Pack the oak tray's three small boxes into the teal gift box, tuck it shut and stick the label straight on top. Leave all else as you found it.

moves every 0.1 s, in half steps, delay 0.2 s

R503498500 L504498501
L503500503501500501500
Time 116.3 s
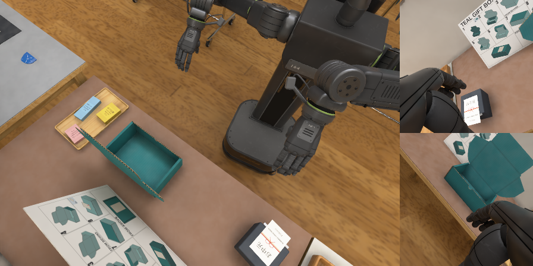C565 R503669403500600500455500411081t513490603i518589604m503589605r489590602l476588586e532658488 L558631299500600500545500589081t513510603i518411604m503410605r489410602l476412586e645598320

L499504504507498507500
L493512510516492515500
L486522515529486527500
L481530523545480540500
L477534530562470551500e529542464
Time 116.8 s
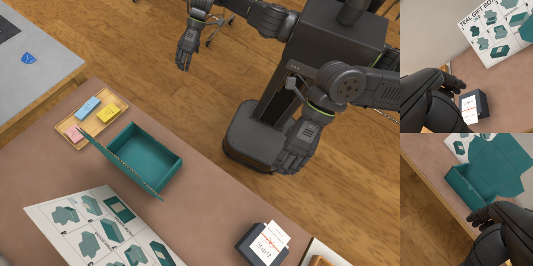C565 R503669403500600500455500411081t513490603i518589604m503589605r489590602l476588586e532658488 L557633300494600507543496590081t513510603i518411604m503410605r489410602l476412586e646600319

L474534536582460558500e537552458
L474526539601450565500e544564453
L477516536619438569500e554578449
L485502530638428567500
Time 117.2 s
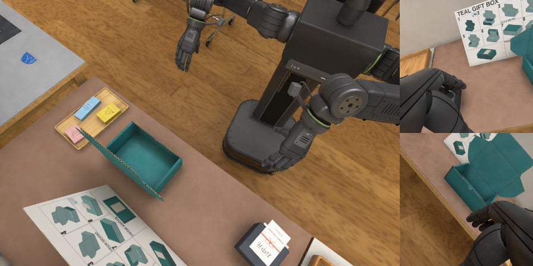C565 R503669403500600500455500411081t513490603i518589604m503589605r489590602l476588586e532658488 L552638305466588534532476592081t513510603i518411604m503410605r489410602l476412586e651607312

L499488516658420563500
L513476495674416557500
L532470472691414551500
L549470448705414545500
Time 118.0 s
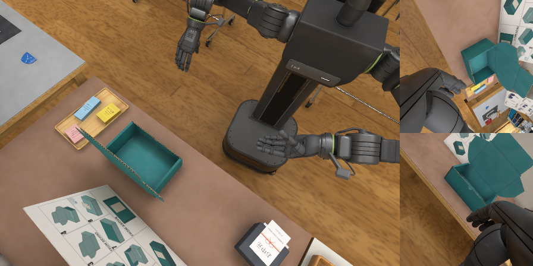C565 R503669403500600500455500411081t513490603i518589604m503589605r489590602l476588586e532658488 L554630302407465509531409472081t513510603i518411604m503410605r489410602l476412586e677638302

L623536399713450542500e607584532
L627548409704456546500
L626554418691460551500
L624558430676464553500e592550548
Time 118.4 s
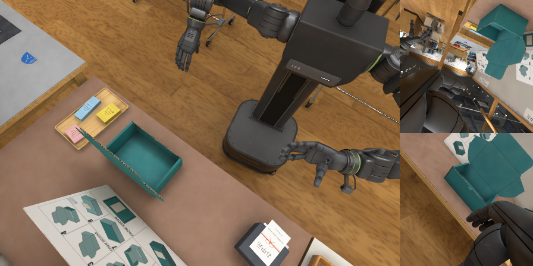C565 R503669403500600500455500411081t513490603i518589604m503589605r489590602l476588586e532658488 L574635281424487436564506423081t513510603i518411604m503410605r490410602l476412586e694651306

L616558441657466552500e582534547
L608554453637468553500e573520545
L595550463618470550500e563512541
L583544473598472545500e552506535
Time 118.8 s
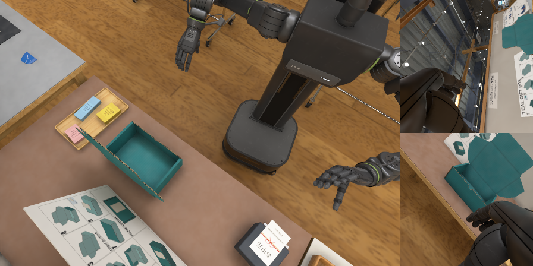C565 R503669403500600500455500411081t513490603i518589604m503589605r489590602l476588586e532658488 L590644271434527430564570468081t513510603i518411604m503410605r490410602l476412586e707657314

L569536480579476539500
L553528487557480529500
L538520492539486520500
L523510497522492512500
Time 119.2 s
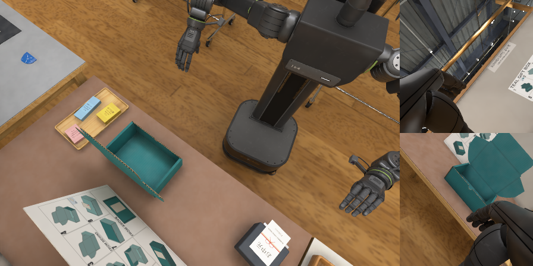C565 R503669403500600500455500411081t513490603i518589604m503589605r489590602l476588586e532658488 L604652267435548441543587523081t513510603i518411604m503410605r490410602l476412586e715658319

L510504498
hold
hold
hold
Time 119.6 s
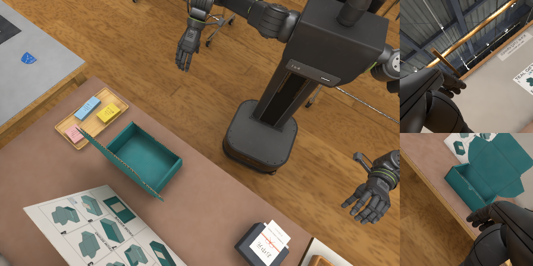C565 R503669403500600500455500411081t513490603i518589604m503589605r489590602l476588586e532658488 L606654266434550444538587532081t513510603i518411604m503410605r490410602l476412586e716659320

hold
hold
L503498503
L504498504
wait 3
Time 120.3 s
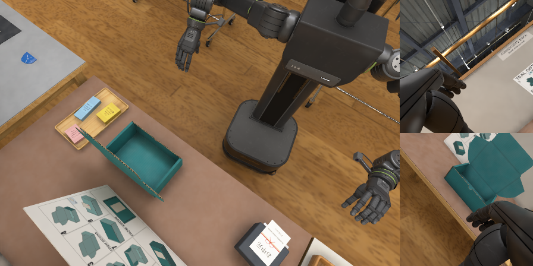C565 R503669403500600500455500411081t513490603i518589604m503589605r489590602l476588586e532658488 L607654267434550444538587532081t513510603i518411604m503410605r489410602l476412586e716659320

hold
R501496501 L501496501
R503486503e501488501 L501484501e500482500
R503468503e501470501 L501468501e500464500
R501450501e500452500 L501448501e500446500
R501436501e499440499 L501438501e499438499
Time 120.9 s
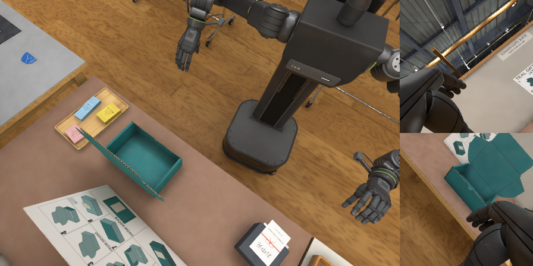C565 R503667403500600500455500411081t513490603i518589604m503589605r489590602l476588586e532657488 L607652267434550444538587532081t513510603i518411604m503410605r490410602l476412586e716657320

R501432501e499436499 L501432501e499436499
R501436501e500436500 L501438501e500438500
R501452501e503446503 L501450501e500448500
R501470501 Le500468500
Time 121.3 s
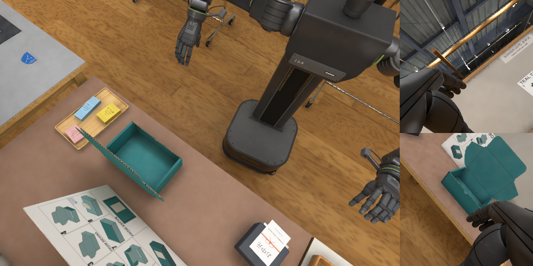C565 R503658403500600500455500411081t513490603i518589604m503589605r489590602l476588586e532647487 L607643266434550444538587532081t513510603i518411604m503410605r490410602l476412586e716647320

hold
hold
hold
hold
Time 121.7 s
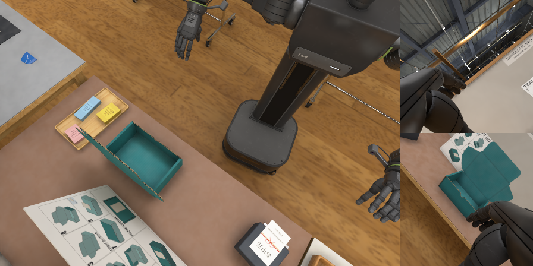C565 R503653403500600500455500411081t513490603i518589604m503589605r489590602l476588586e532643488 L607638266434550444538587532081t513510603i518411604m503410605r490410602l476412586e716643320

hold
B502494499
B505485498
B509476498
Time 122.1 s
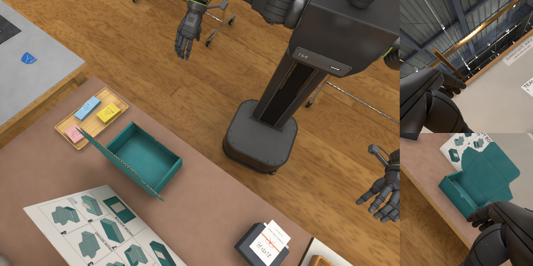C565 R502653403500600500454500411081t513490603i518589604m503589605r489590602l476588586e531643488 L606638267434549444538587532081t513510603i518411604m503410605r489410602l476412586e715643320

L490498505 B512467497
B515458495
B518450494
B520445494
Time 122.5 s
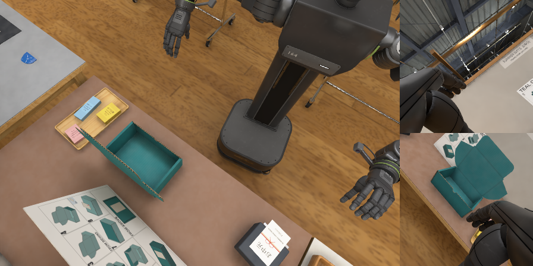C565 R488653406500600500454500411081t513490603i518589604m503589605r489590602l476588586e517643491 L590638269433550445538587532081t513510603i518411604m503410605r490410602l476412586e700643321

B522440494
B523437493
B523436493
B523436493
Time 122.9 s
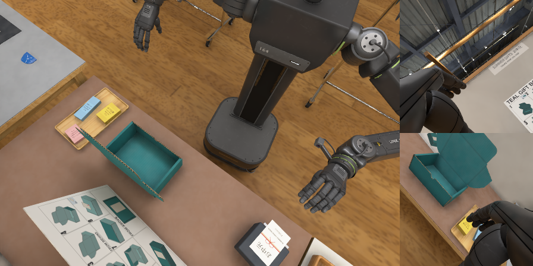C565 R461653412500600500452500412081t513490603i518589604m503589605r489590602l476588586e492643496 L560638273432550446539587531081t513510603i518411604m503410605r490410602l476412586e671643323

B522437493
B521441493
B519446494
B518451495
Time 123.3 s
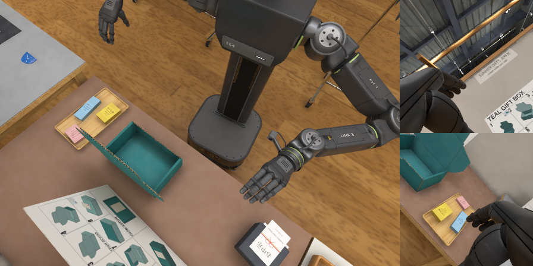C565 R428653421501600500450500413081t513490603i518589604m503589605r489590602l476588586e465643503 L525638279431550447540587530081t513510603i518411604m503410605r490410602l476412586e641643326

B515458495
R504498501 B512467496
B509476497
B505486499
